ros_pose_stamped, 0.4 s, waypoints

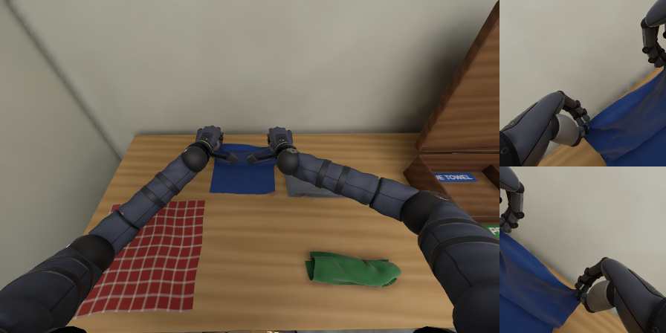R 683 -84 137, 51 2 -86, 86 6 51, 0, tips 15 40 123, 23 55 125, 6 53 124, -10 42 56, -22 42 51. L 687 118 138, 50 -5 -86, -85 11 -51, 0, tips 15 -42 122, 23 -57 125, 6 -55 124, -10 -43 56, -22 -42 51. Base. Head 0 50. Camera 128 0 671, 64 0 -77, 0 -100 0
right_pose: {position: {x: 0.6826, y: -0.0842, z: 0.1371}, orientation: {x: 0.659, y: 0.705, z: 0.187, w: 0.184}}
right_gripper: {position: 0.0000}
right_thumb: {thumb_x: 0.0154, thumb_y: 0.0404, thumb_z: 0.1228}
right_index: {index_x: 0.0235, index_y: 0.0548, index_z: 0.1250}
right_middle: {middle_x: 0.0058, middle_y: 0.0534, middle_z: 0.1242}
right_ring: {ring_x: -0.0101, ring_y: 0.0425, ring_z: 0.0560}
right_little: {little_x: -0.0218, little_y: 0.0418, little_z: 0.0506}
left_pose: {position: {x: 0.6873, y: 0.1180, z: 0.1381}, orientation: {x: -0.639, y: 0.723, z: -0.192, w: 0.180}}
left_gripper: {position: 0.0000}
left_thumb: {thumb_x: 0.0154, thumb_y: -0.0415, thumb_z: 0.1221}
left_index: {index_x: 0.0229, index_y: -0.0566, index_z: 0.1246}
left_middle: {middle_x: 0.0056, middle_y: -0.0549, middle_z: 0.1241}
left_ring: {ring_x: -0.0101, ring_y: -0.0434, ring_z: 0.0556}
left_little: {little_x: -0.0220, little_y: -0.0421, little_z: 0.0509}
base: {forward: 0.0000, left: 0.0000, turn_left: 0.000}
head: {pan: 0.000, tilt: 0.872}

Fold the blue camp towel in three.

right_pose: {position: {x: 0.6576, y: -0.0820, z: 0.1256}, orientation: {x: 0.658, y: 0.703, z: 0.192, w: 0.190}}
right_gripper: {position: 0.0003}
right_thumb: {thumb_x: 0.0163, thumb_y: 0.0483, thumb_z: 0.1197}
right_index: {index_x: 0.0223, index_y: 0.0493, index_z: 0.1231}
right_middle: {middle_x: 0.0056, middle_y: 0.0495, middle_z: 0.1222}
right_ring: {ring_x: -0.0106, ring_y: 0.0420, ring_z: 0.0566}
right_little: {little_x: -0.0214, little_y: 0.0415, little_z: 0.0509}
left_pose: {position: {x: 0.6615, y: 0.1206, z: 0.1270}, orientation: {x: -0.637, y: 0.721, z: -0.197, w: 0.185}}
left_thumb: {thumb_x: 0.0157, thumb_y: -0.0475, thumb_z: 0.1199}
left_index: {index_x: 0.0223, index_y: -0.0530, index_z: 0.1234}
left_middle: {middle_x: 0.0055, middle_y: -0.0524, middle_z: 0.1227}
left_ring: {ring_x: -0.0101, ring_y: -0.0430, ring_z: 0.0556}
left_little: {little_x: -0.0213, little_y: -0.0413, little_z: 0.0516}
base: {forward: 0.0001, left: 0.0000, turn_left: 0.000}
head: {pan: 0.000, tilt: 0.875}
